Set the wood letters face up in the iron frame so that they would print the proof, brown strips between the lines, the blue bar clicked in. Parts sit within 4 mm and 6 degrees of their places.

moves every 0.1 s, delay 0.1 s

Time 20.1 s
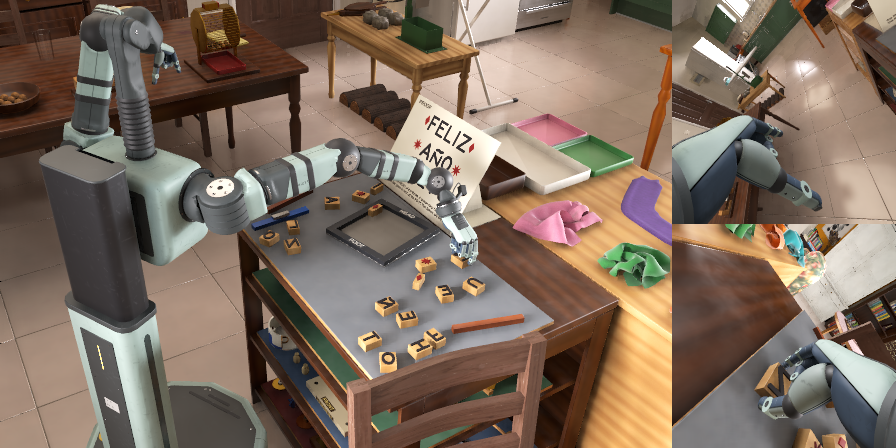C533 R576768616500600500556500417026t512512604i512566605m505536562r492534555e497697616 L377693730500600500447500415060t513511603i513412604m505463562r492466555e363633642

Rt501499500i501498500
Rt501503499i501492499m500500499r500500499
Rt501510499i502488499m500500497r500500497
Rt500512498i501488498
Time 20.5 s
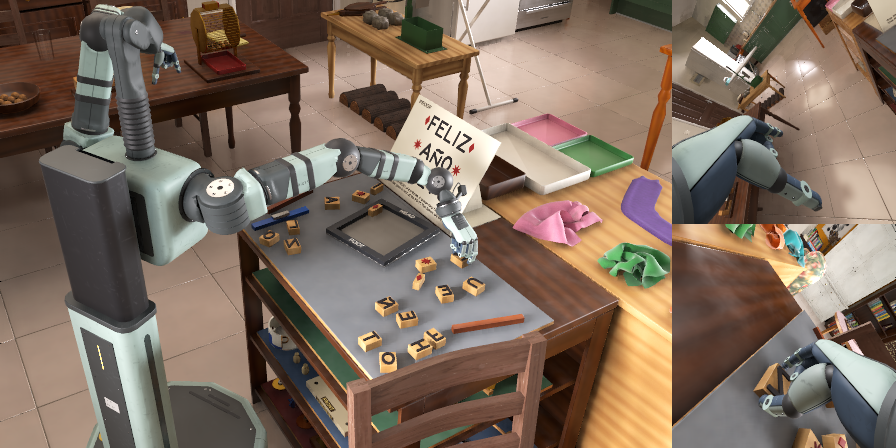C533 R576768616500600500556500417025t513512604i513563605m505536562r492534555e497697616 L377693730500600500447500415060t513511603i513412604m505463562r492466555e363633642

Rt500514498i501487498m500500497
Rt501515498m500500497r500500498
Rt501514498r500500498
Rm500500497r500500498
R498497499
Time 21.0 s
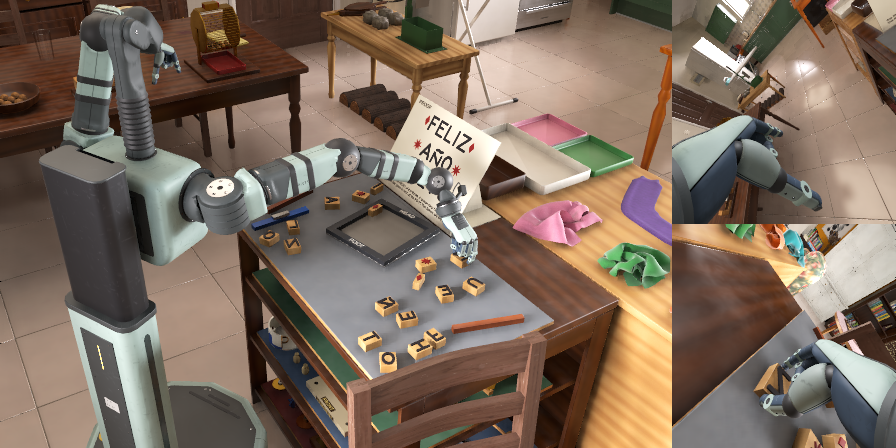C533 R576768616500600500556500417024t512513604i512563605m505536557r492534551e497697616 L377693730500600500447500415060t513511603i513412604m505463562r492466555e363633642

R498488499m500500497r500500498
R498477500
R496472502500497500500
R492474505500493500500m500501499r500501498
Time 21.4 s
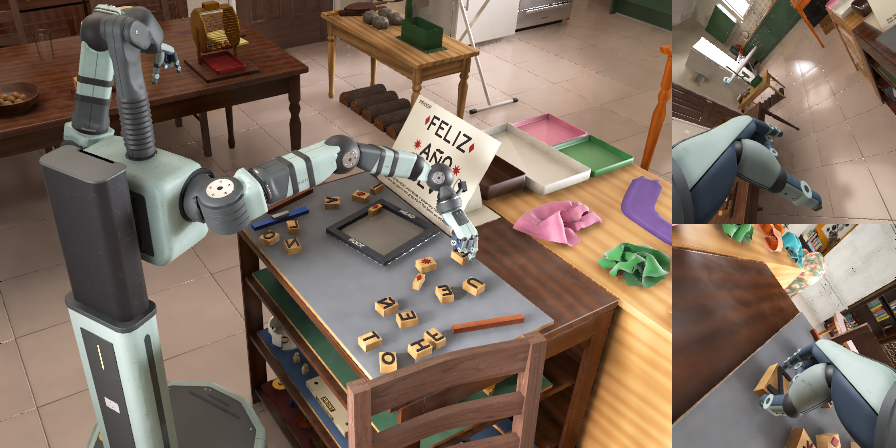C533 R576763616500600500556500417024t512513604i512563605m505536554r492534549e496694616 L377693730500600500447500415060t513511603i513412604m505463562r492466555e363633642

R486478511500487500500
R479482518500481500500
R471488525500474500500
R465493529500468500500r500501500
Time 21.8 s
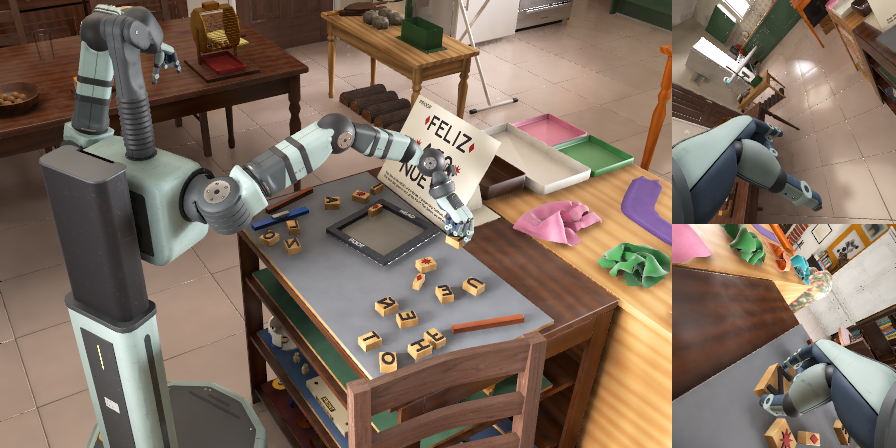C533 R571754621500600500570500429024t512513604i512563605m505537553r492535547e493679614 L377693730500600500447500415060t513511603i513412604m505463562r492466555e363633642

R463496532500465500500
R463498534500464500500
R464498536500464500500
R465497538500463501500
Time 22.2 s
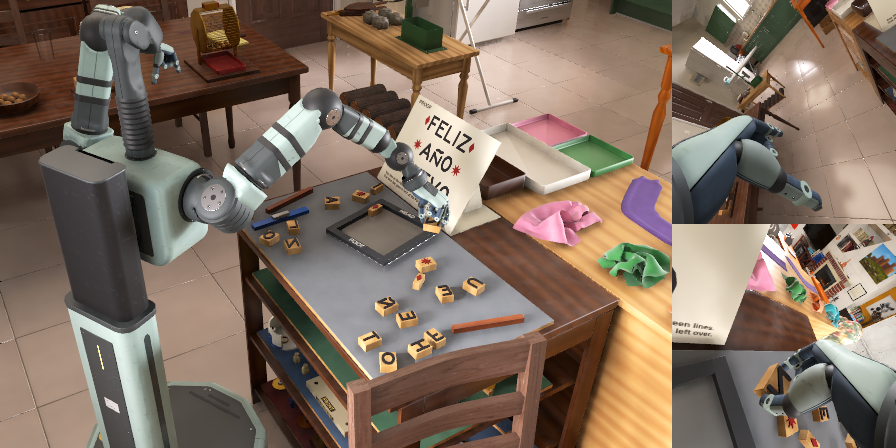C533 R556753635501600500596499470024t512513604i512563605m505537553r492536547e486663610 L377693730500600500447500415060t513511603i513412604m505463562r492466555e363633642

R466498536500464501500
R466500535500464500500
R465501534501464500500
R466502532501466501500
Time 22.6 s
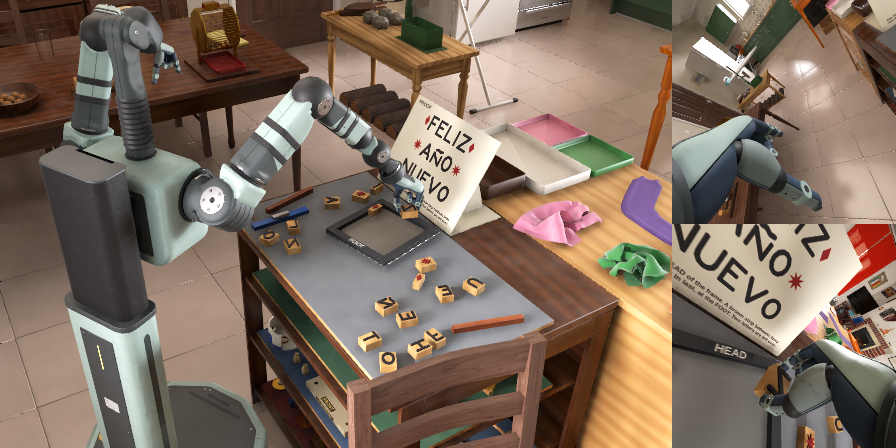C533 R542752651500600499597500524024t512513604i512563605m505537553r492536547e481656607 L377693730500600500447500415060t513511603i513412604m505463562r492466555e363633642

R471503527500471501500
R477504522500477500500
R484504515500484500500
R489504509500490500500
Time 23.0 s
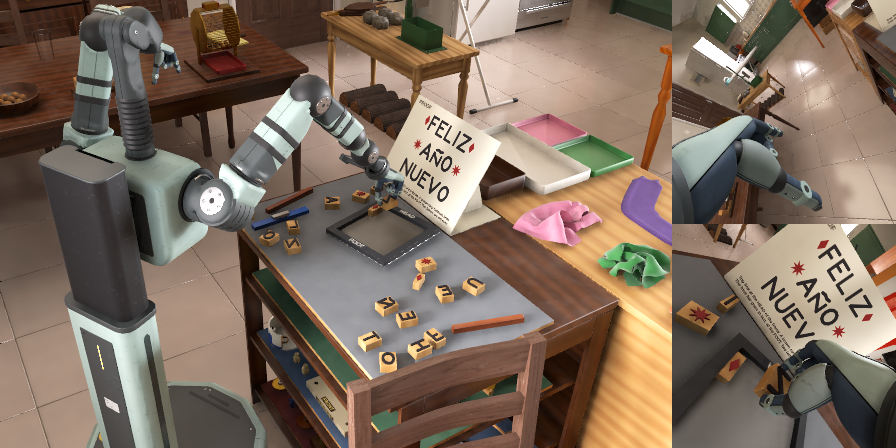C533 R530754663500600500578500563024t512513604i512563605m505537553r492536547e480655607 L377693730500600500447500415060t513511603i513412604m505463562r492466555e363633642

R494507504
R497510500501499501500
R499507499
R500503498500500500500
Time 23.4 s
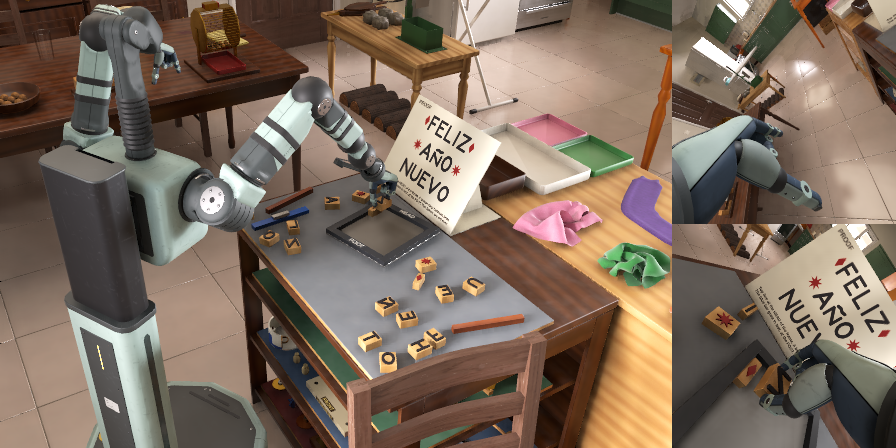C533 R527756666500600500572500569024t512513604i512563605m505537553r492536547e482657608 L377693730500600500447500415060t513511603i513412604m505463562r492466555e363633642

hold
hold
hold
R502502500501501500500
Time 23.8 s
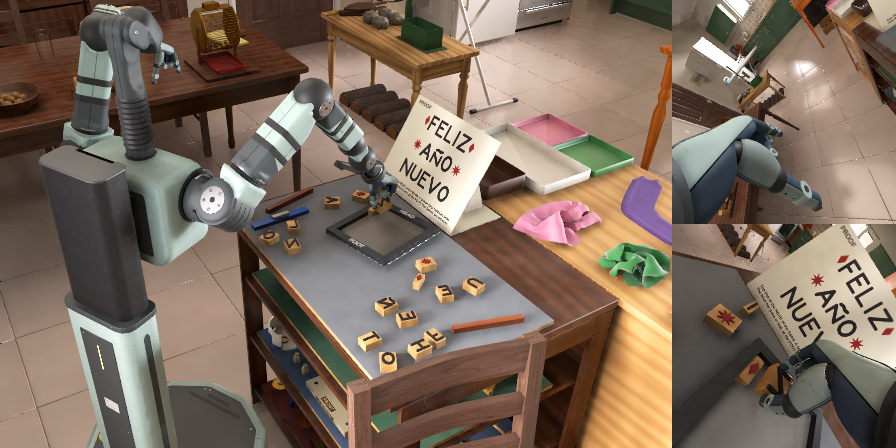C533 R527758666500600500572500570024t512513604i512563605m505537553r492536547e482658608 L377693730500600500447500415060t513511603i513412604m505463562r492466555e363633642

R504505501
R503509500
R501512500
R500512500
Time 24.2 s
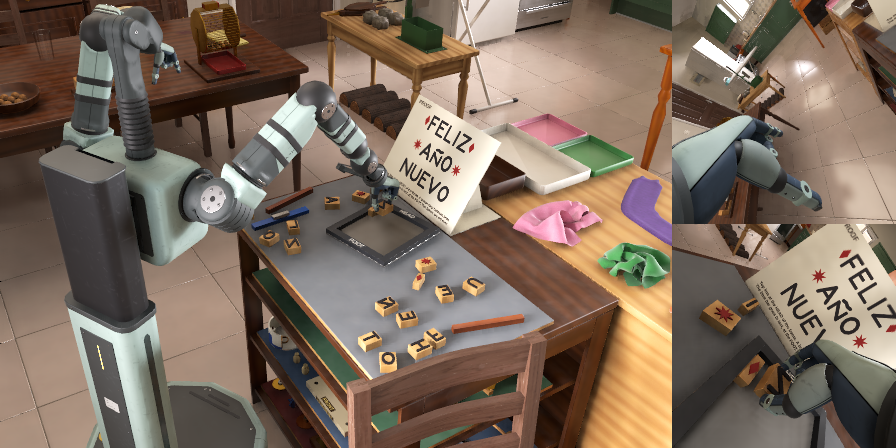C533 R529761666500600501572500569024t512513604i512563605m505537553r492536547e483659609 L377693730500600500447500415060t513511603i513412604m505463562r492466555e363633642

R498509500
R496505502
R494503504
R495503503
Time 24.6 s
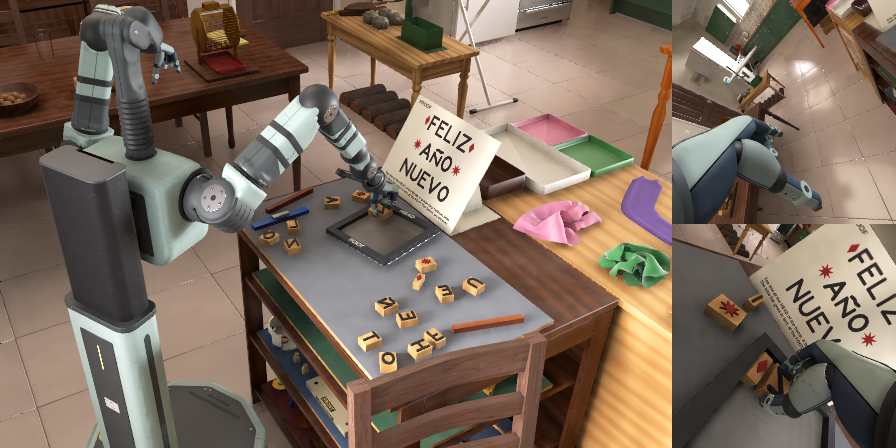C533 R528765667500600501572500569024t512513604i512563605m505537553r492536547e484662611 L377693730500600500447500415060t513511603i513412604m505463562r492466555e363633642

R497503500
R499502499
hold
hold
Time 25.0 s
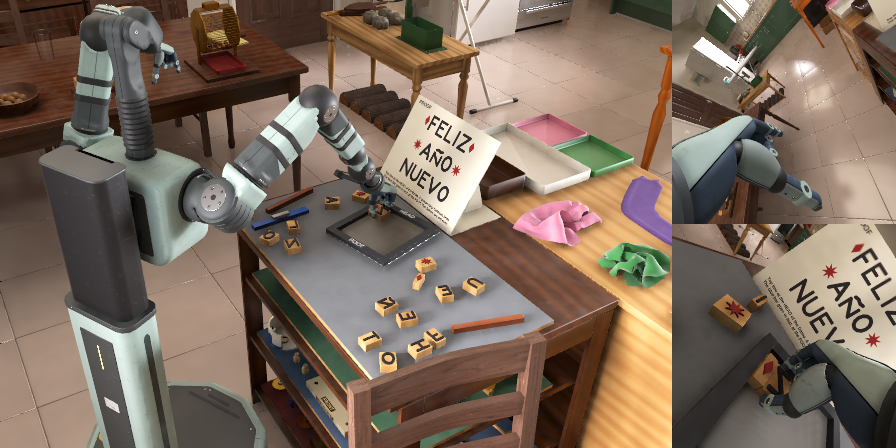C533 R527766667500600501572500569024t512513604i512563605m505537553r492536547e484663612 L377693730500600500447500415060t513511603i513412604m505463562r492466555e363633642

hold
hold
hold
R500500499
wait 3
Rt501507499i501493499
Rt500501500i500499500
Rt500499500i500501500
hold
Rt500499500i500501500
Rt500499500i500501500
R499499499t500496500i500504500
Rt500497500i500503500
Rt500499500i500503500m500499503r500499502
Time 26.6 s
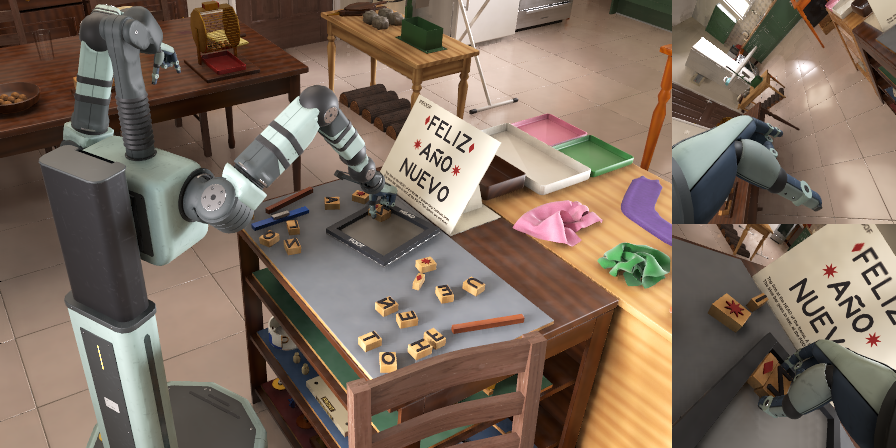C533 R527766667500600501572500569029t512510604i512566605m505537553r492536547e484663612 L377693730500600500447500415060t513511603i513412604m505463562r492466555e363633642

Ri500501500m500500505r500499504
R499493499t500501500m500499506r500499504
R499483499m500500505r500499505
R499472505t500499500i500502500m500500504r500499504
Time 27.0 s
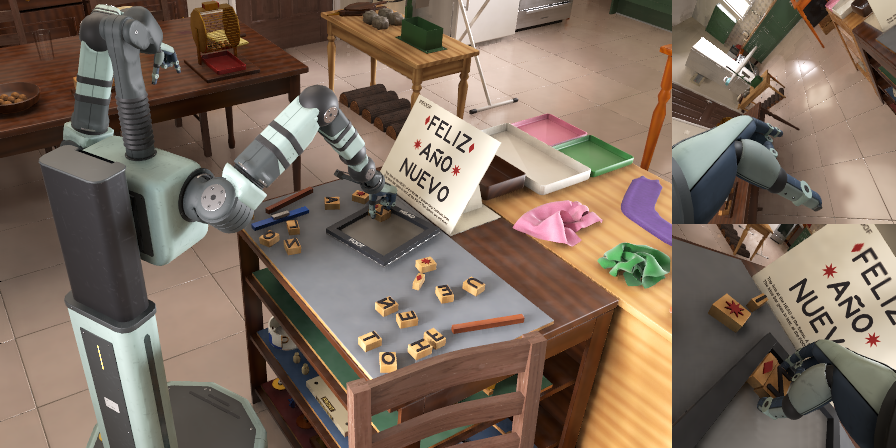C533 R527765667500600501572500569031t512509604i512569605m505537558r492535551e484663612 L377693730500600500447500415060t513511603i513412604m505463562r492466555e363633642

R498464514r500499503
R497469528500498500500t500498500i500503500m500500502r500500502
R497484543500497500500t500498500
R497497553499497500500t500497500i500503500
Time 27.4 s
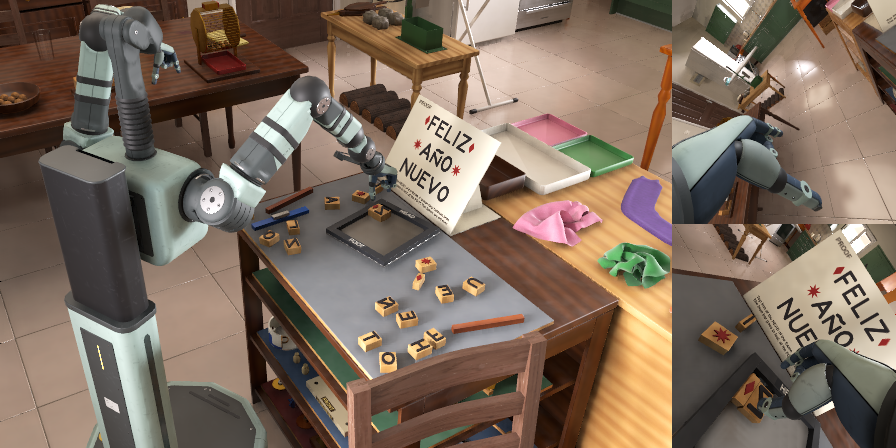C533 R527753673500600501572499570032t512509604i512571605m505536562r492534555e480657611 L377693730500600500447500415060t513511603i513412604m505463562r492466555e363633642

R496501557499497499500
R495506551500497499500
R495514538501498500500
R497518522501499500500
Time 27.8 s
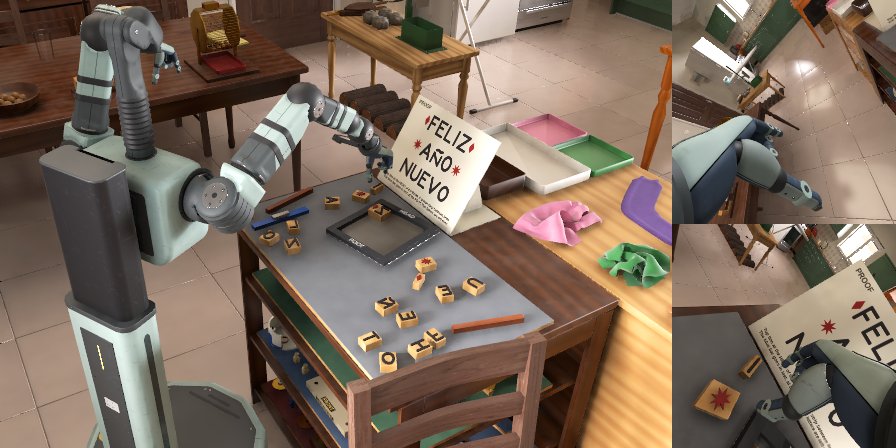C533 R526753696500600499568500573036t512506604i512573605m505536562r492534555e476668625 L377693731500600500447500415060t513511603i513412604m505463562r492466555e363633642

R498516509
R500511501
R500505499
hold
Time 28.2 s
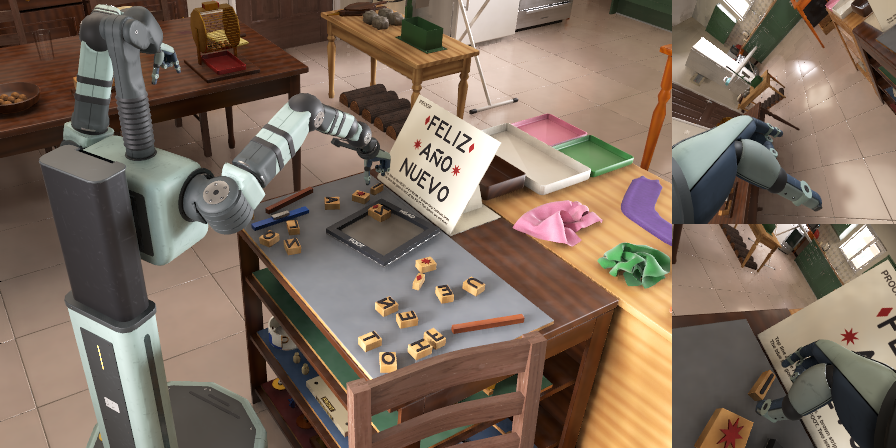C533 R525760703500600500568500574036t512506604i512573605m505536562r492534555e476676630 L377693730500600500447500415060t513511603i513412604m505463562r492466555e363633642

hold
R499509499
R499517498
R499518498
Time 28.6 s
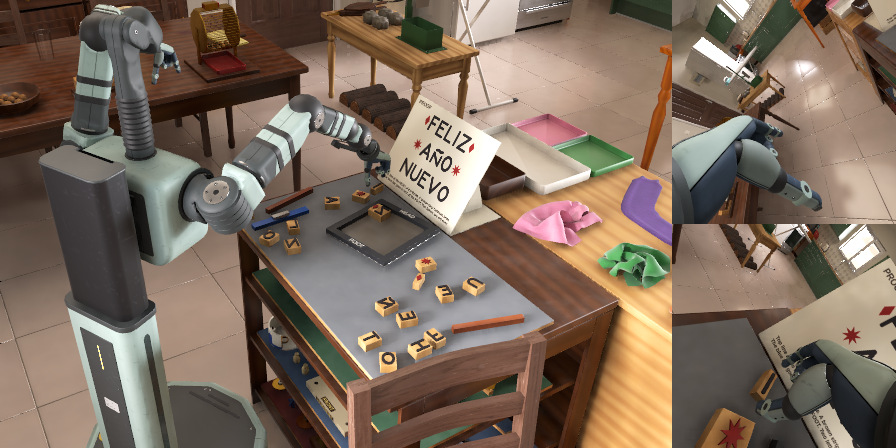C533 R525762703500600500568500573036t512506604i512573605m505536562r492534555e477677630 L377693730500600500447500415060t513511603i513412604m505463562r492466555e363633642

R499512498
R499506498
R499502499
hold
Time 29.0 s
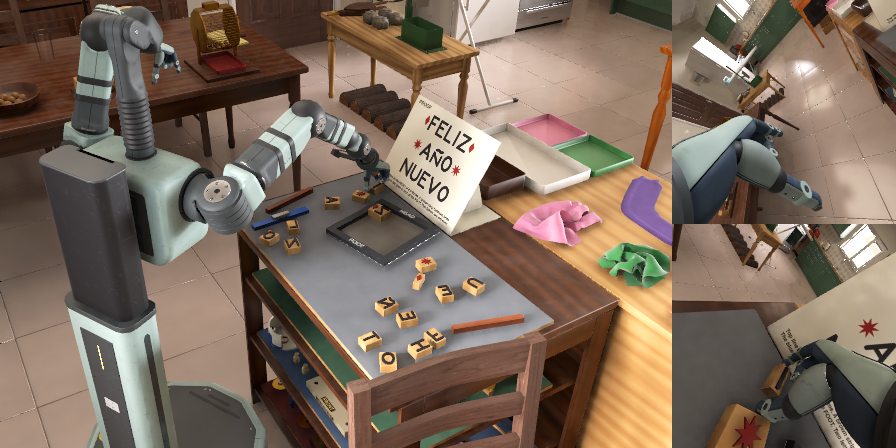C533 R525768702500600500568500573036t512506604i512573605m505536562r492534555e477680631 L377693730500600500447500415060t513511603i513412604m505463562r492466555e363633642

Rt500502500i500499500
Rt500506500i500495500
Rt500509500i500492500
Rt500510500i500490500
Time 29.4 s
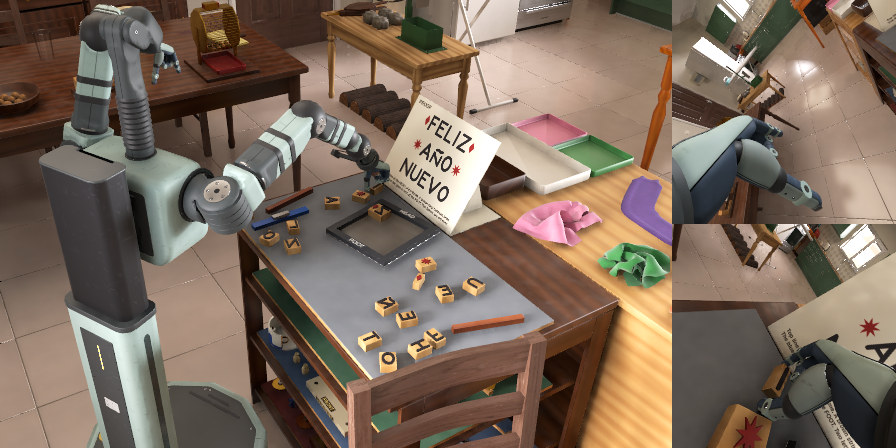C533 R525768702500600500568500573032t512509604i512571605m505536562r492534555e477681632 L377693730500600500447500415060t513511603i513412604m505463562r492466555e363633642

Rt501502500i501498500
Rt501505499i501494499m500500499r500500499
Rt501510498i502489498m500500497r500500497
Rt500512498i501488498
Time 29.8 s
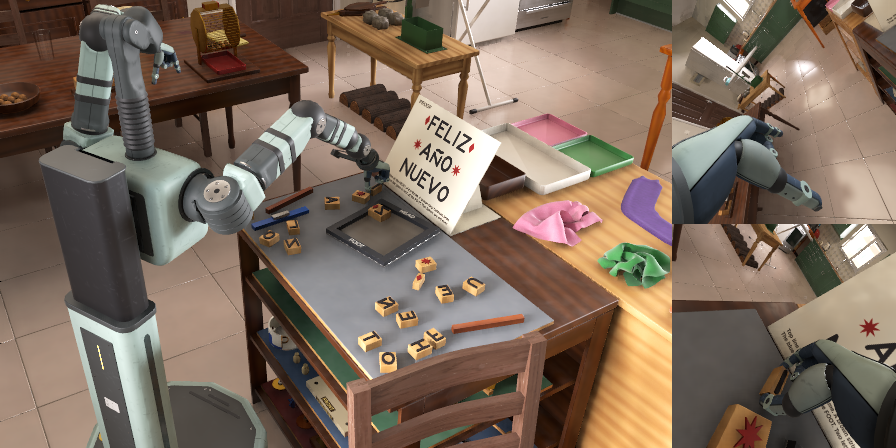C533 R525768702500600500568500573025t513514604i513566605m505536562r492534555e477681632 L377693730500600500447500415060t513511603i513412604m505463562r492466555e363633642

Rt500513498i501487498m500500497
Rm500500497r500500498
Rt501513498r500500498
Rm500500497r500500498
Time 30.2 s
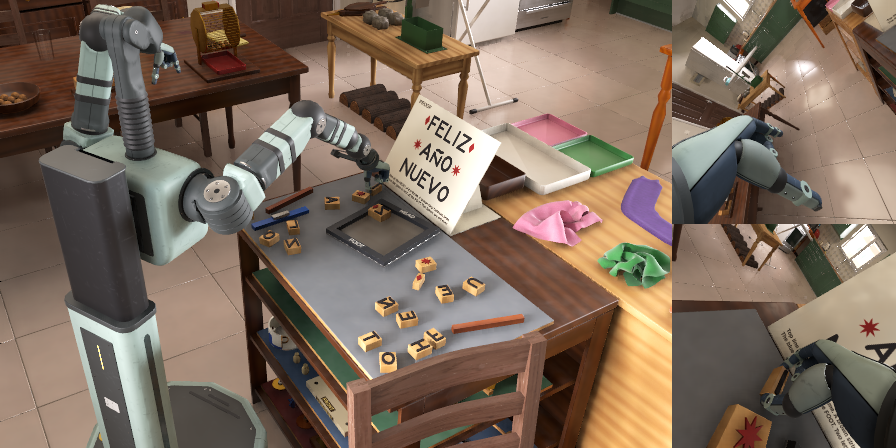C533 R525768702500600500568500573023t512515604i513564605m505536558r492534552e477681632 L377693730500600500447500415060t513511603i513412604m505463562r492466555e363633642

hold
R500497499m500500497r500500498
R499487499
R499476498
R500467491m500501499r500501498
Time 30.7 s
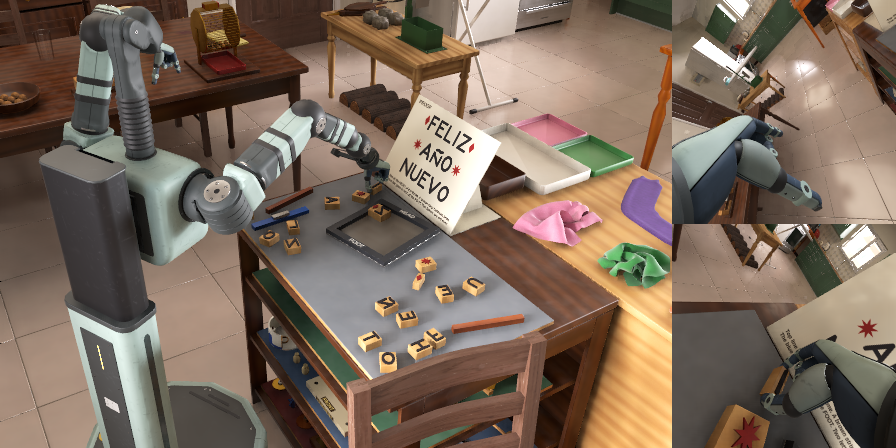C533 R525766702500600500568500573023t512515604i513564605m505537554r492534549e477679631 L377693730500600500447500415060t513511603i513412604m505463562r492466555e363633642

R502465482
R505475467500501500500
R507490454500502500500
R507497447500502500500t502513498r499501499
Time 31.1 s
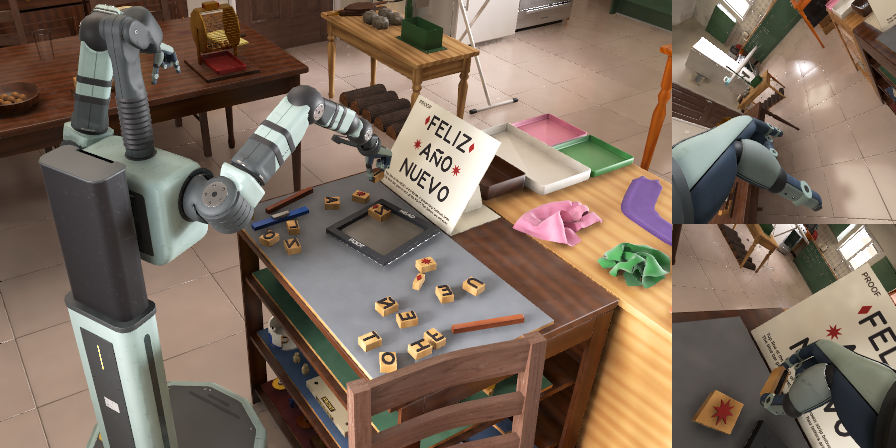C533 R526754695500600500568499573023t512515604i513564605m505537553r492535547e477667624 L377693730500600500447500415060t513511603i513412604m505463562r492466555e363633642

R507498446500502500500
R508498445499502500500
R508500448499502501500
R506504460
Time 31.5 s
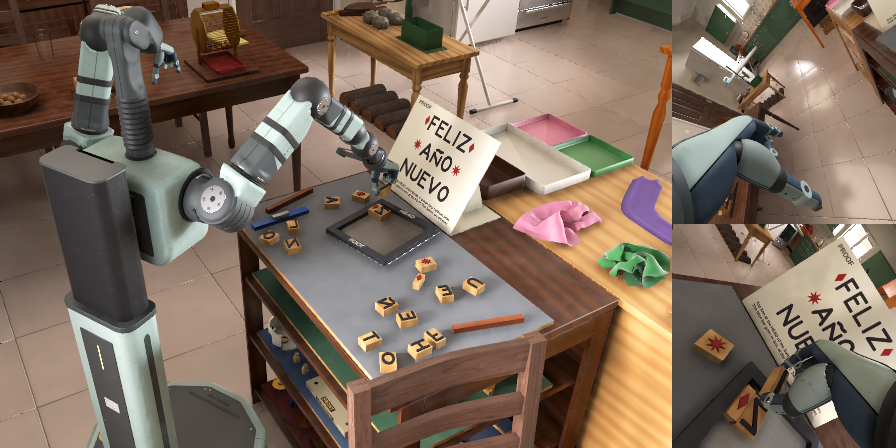C533 R529753675501600501570499571023t513515604i513564605m505537553r491536547e480658611 L377693730500600500447500415060t513511603i513412604m505463562r492466555e363633642

R504507475500501500500
R502510488
R500511496
R499508499
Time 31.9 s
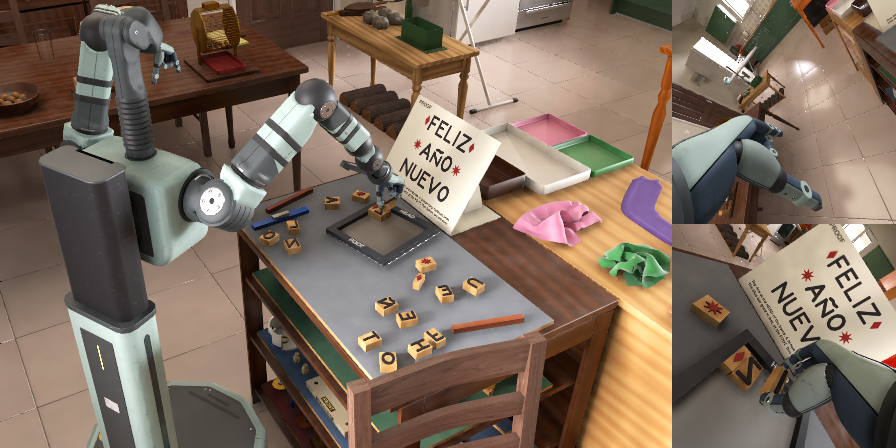C533 R531756660500600500572500570023t513515604i513564605m505537553r491536546e483656604 L377693730500600500447500415060t513511603i513412604m505463562r492466555e363634643

hold
R499499500
hold
hold
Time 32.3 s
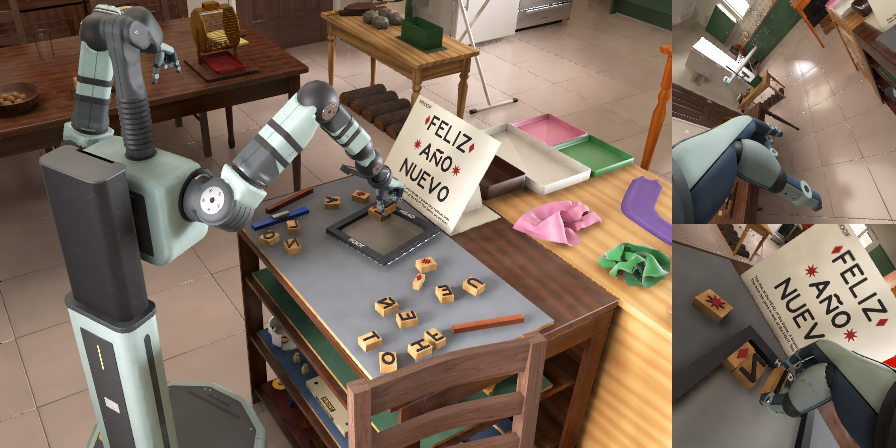C533 R531758660500600500572500570023t513515604i513564605m505537553r491536546e484657604 L377693730500600500447500415060t513511603i513412604m505463562r492466555e363633642

hold
R501503502499501499500
R502506504498501499500
R502510503498501499500
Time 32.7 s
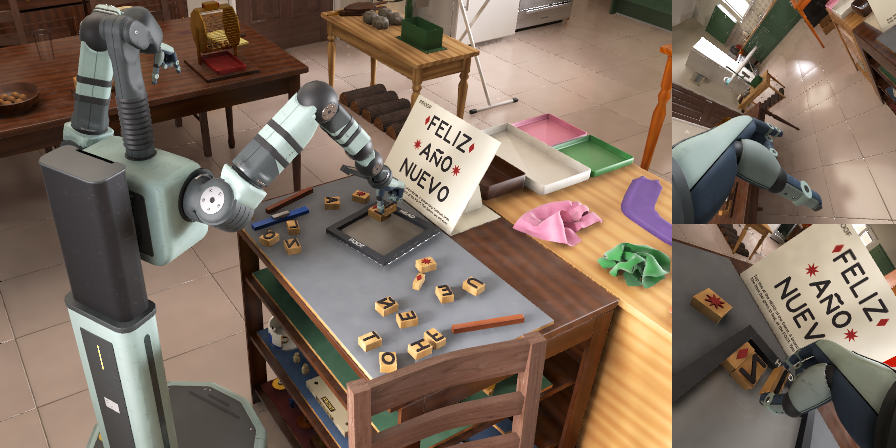C533 R532759661501600499572500569023t513515604i513564605m505537553r491536546e484658605 L377693730500600500447500415060t513511603i513412604m505463562r492466555e363633642

R501512500
R500512498
R498509499
R496506502
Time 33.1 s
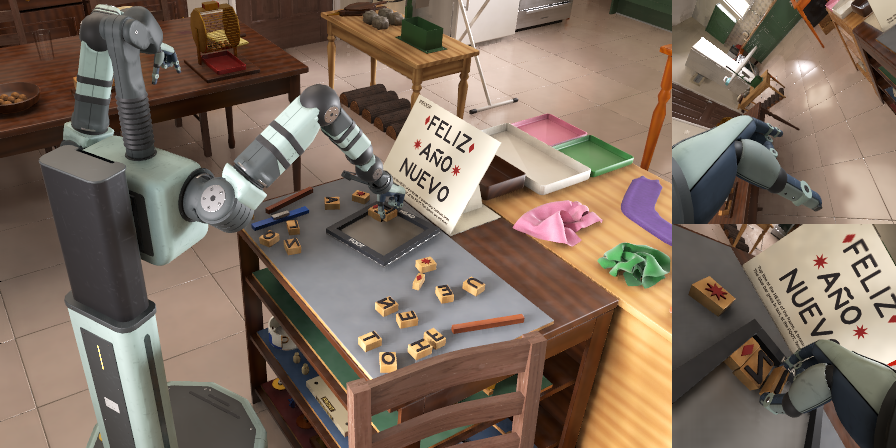C533 R532764661501600498573501569023t513515604i513564605m505537553r491536546e485661608 L377693730500600500447500415060t513511603i513412604m505463562r492466555e363633642

R495503505
R496503504
R497504501t500513498
hold
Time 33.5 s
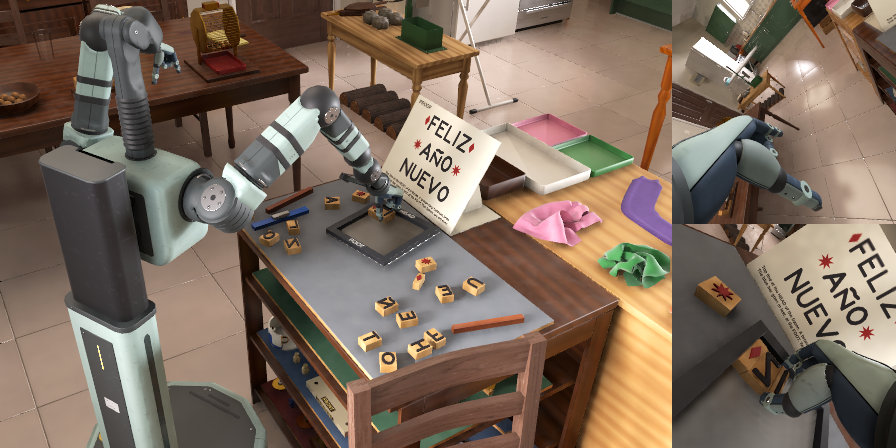C533 R531766663501600498573501569023t513515604i513564605m505537553r491536546e485663610 L377693730500600500447500415060t513511603i513412604m505463562r492466555e363633642

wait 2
R499499500
Rt500510499i501490499
Rt500503500i500497500
Rt501500500i500501500
Rt500499500
Ri500501500
Rt500499500
Rt500497500i500503500
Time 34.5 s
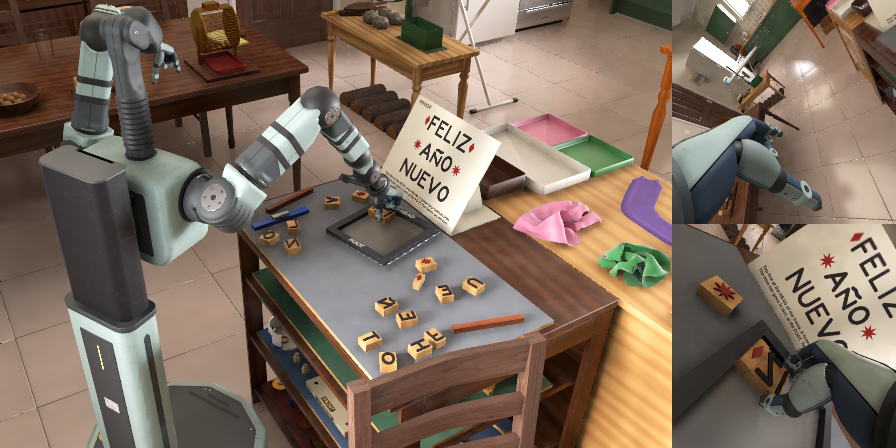C533 R531767663501600498572501569027t512512605i512567605m505537553r491536546e485663611 L377693730500600500447500415060t513511603i513412604m505463562r492466555e363633642

hold
Ri500502500m500500501r500499501
Ri501500500m500499505r500499504
R499498499m500499506r501498506
R499488500501500501500m500499506r501499506
R499477500502500501500m500500504r500499505
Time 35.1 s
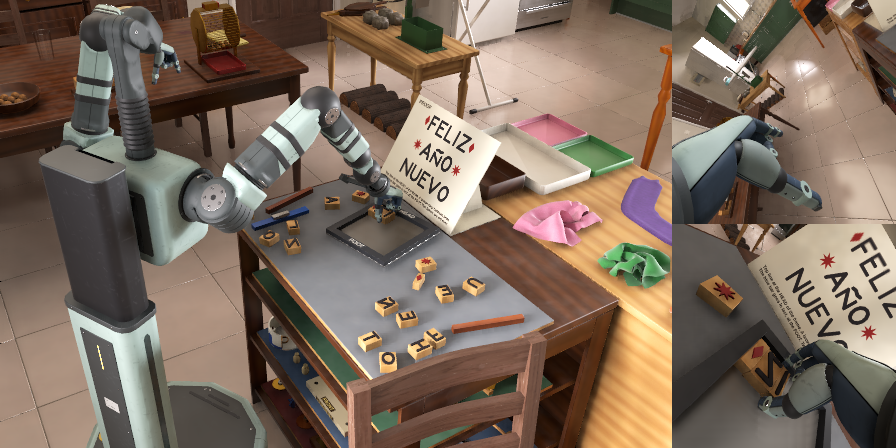C533 R531767663501600498572501569030t512510605i513569605m505536557r491534550e485663611 L377693730500600500447500415060t513511603i513412604m505463562r492466555e363633642

R499470499502500501500m500500503r500500503
R498469499
R498479499
R499492500
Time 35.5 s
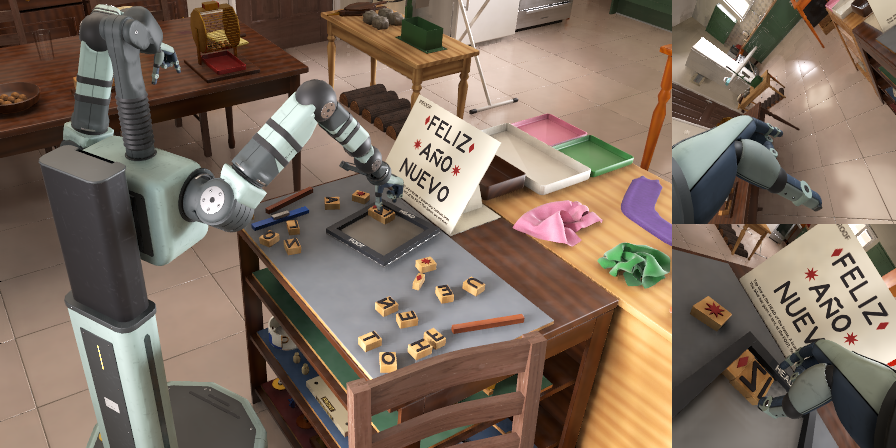C533 R531756663500600500572500569030t512510605i513569605m505536562r492534555e483657606 L377693730500600500447500415060t513511603i513412604m505463562r492466555e363633642

hold
hold
hold
B499496490
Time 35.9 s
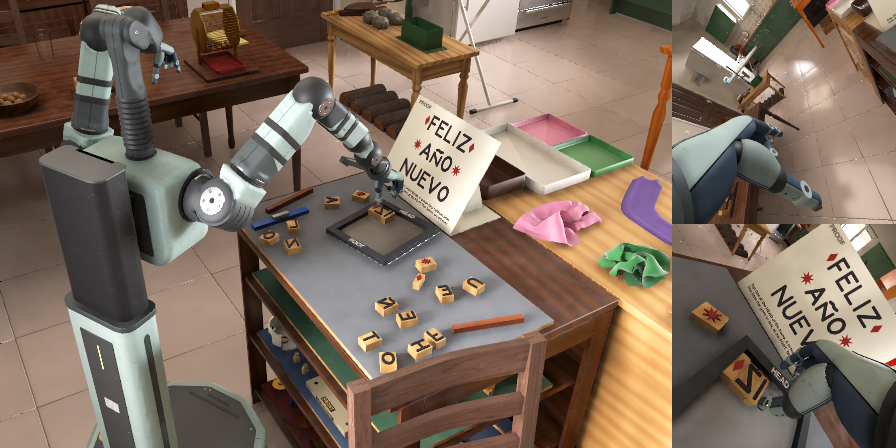C533 R531754663500600500572500569030t512510605i513569605m505536562r492534555e482656605 L377693730500600500447500415060t513511603i513412604m505463562r492466555e363634643

B496490472
B492483455
B490479445
B490478442
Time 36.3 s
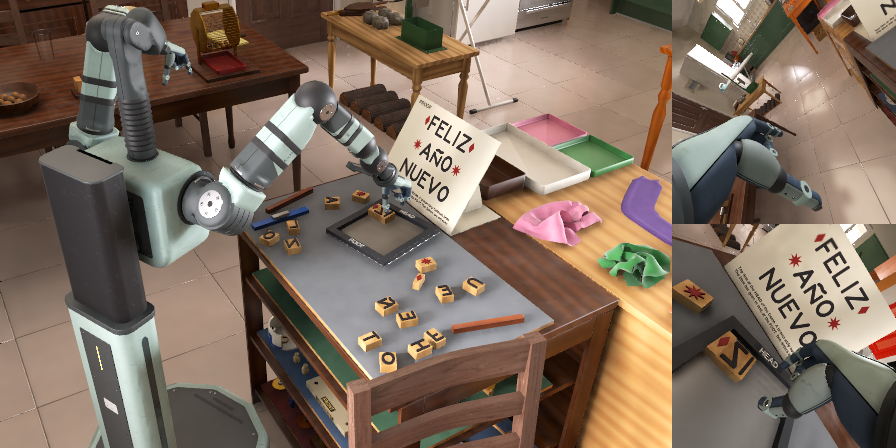C533 R537754650500600499577500564030t512510605i513569605m505536562r492534555e485656595 L388694728500600499441500419060t513511603i513412604m505463562r492466555e369633640

B492481448
B494487463
B497494482
hold
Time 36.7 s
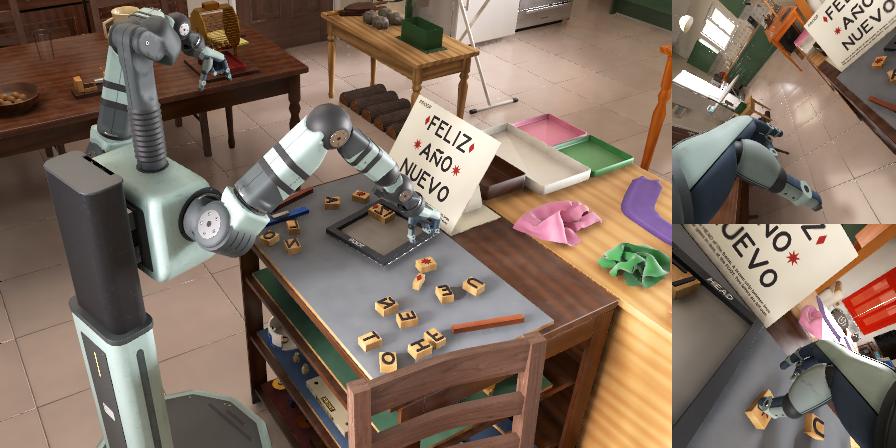C533 R550754617499600500586500551030t512510605i513569605m505536562r492534555e489656572 L415692715499600500429500429060t513511603i513412604m505463562r492466555e381633634

hold
hold
hold
hold
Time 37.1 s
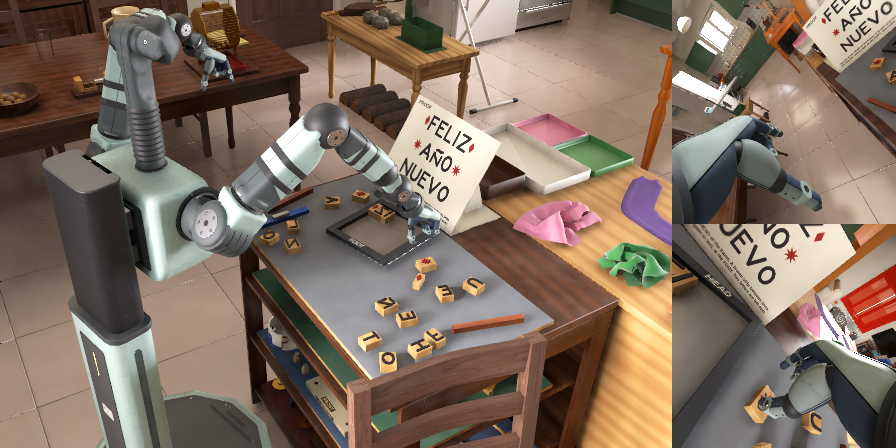C533 R549754617500600500586500551030t512510605i513569605m505536562r492534555e489656571 L415693717500600500429500430060t513511603i513412604m505463562r492466555e382634634

hold
hold
hold
R494499502500498500500i500501500
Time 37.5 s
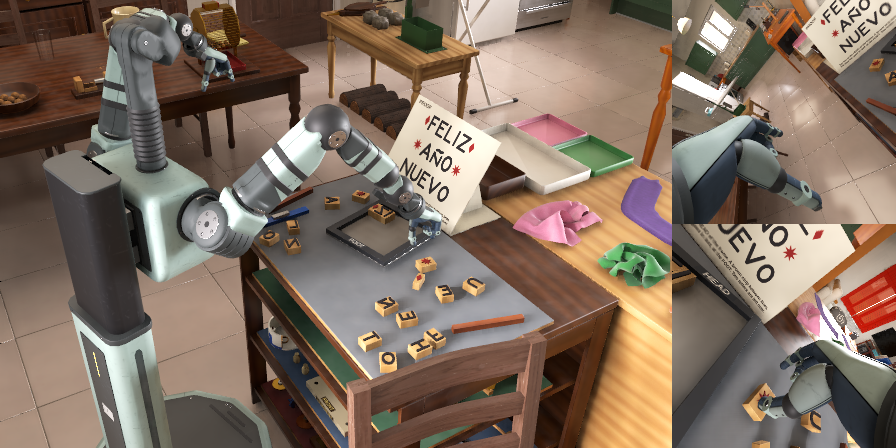C533 R550754616500600500586500551030t512510605i513569605m505536562r492534555e489656571 L415693716500600500429500430060t513511603i513412604m505463562r492466555e382633634

R487499504500495500500t501499500
R477498509500490500500
R467497514500486500500t500498500i500501500
R454497519500481500500
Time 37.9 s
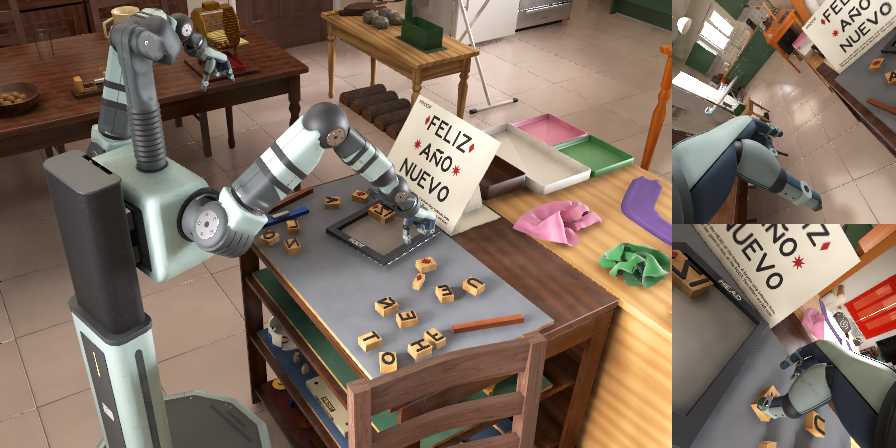C533 R545754618499600500582501557030t513510605i513569605m505536562r492534555e488654571 L415693716500600500429500430060t513511603i513412604m505463562r492466555e382633634

R444498521500477500500i500501500
R439499524500475500500t500499500
R439500526500475500500t500499500i500501500
R439500526501474500500t500499500i500501500
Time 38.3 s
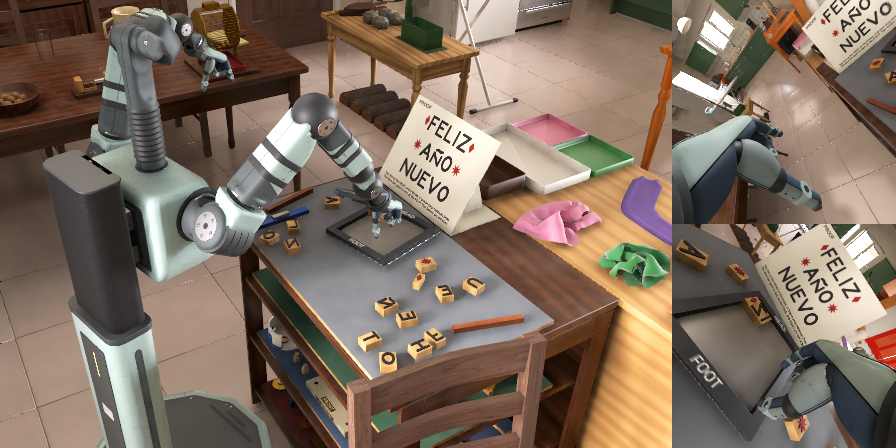C533 R523753628500600500560500580032t513508605i513570605m505536562r492534555e483650572 L415693716500600500429500430060t513511603i513412604m505463562r492466555e382633634

R439500524501474501500t500499500i500502500
R437500524500474501500t500499500i500501500
R435500524500474500500t500498500i500501500
R437500523500474500500
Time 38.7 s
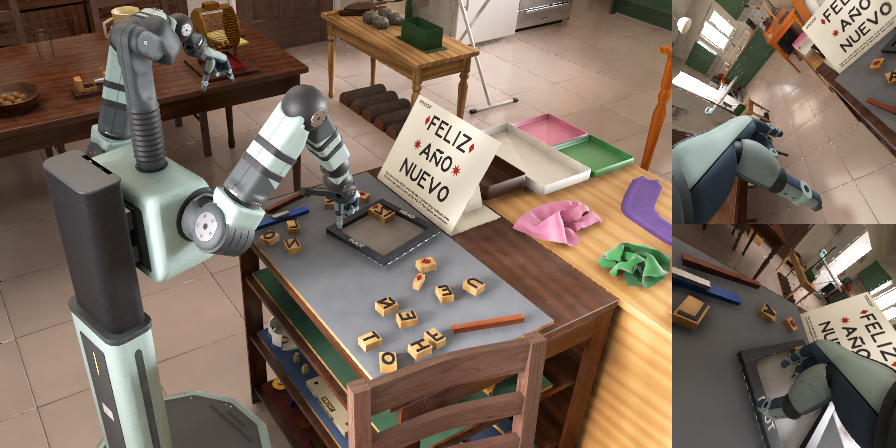C533 R497754639500600500526500597034t513507605i513572605m505536562r492534555e477648577 L415693716500600500429500430060t513511603i513412604m505463562r492466555e382634634

R441500521500475500500i500501500
R450503518500479501500i500501500
R459508514500484501500
R472511509501489501500
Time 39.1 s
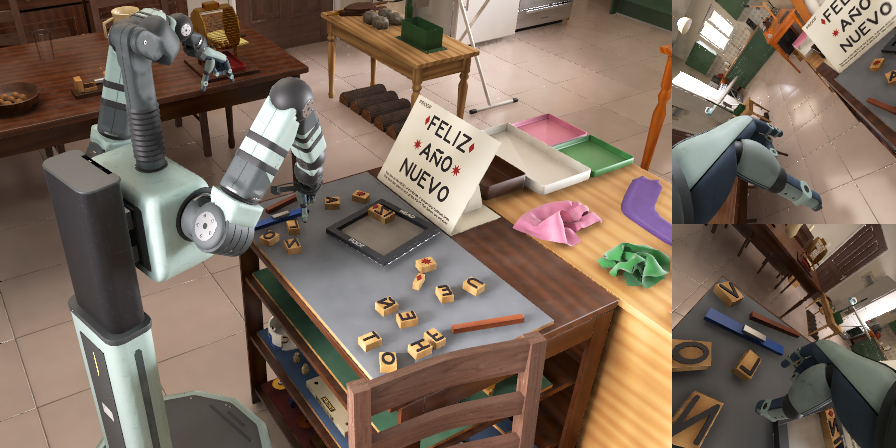C533 R472754648500600499491501600036t512506605i513572605m505536562r492534555e471648585 L415693716500600500429500430060t513511603i513412604m505463562r492466555e382634634

R484512505501493500500
R493512503
R498510501500499500500
R500506500
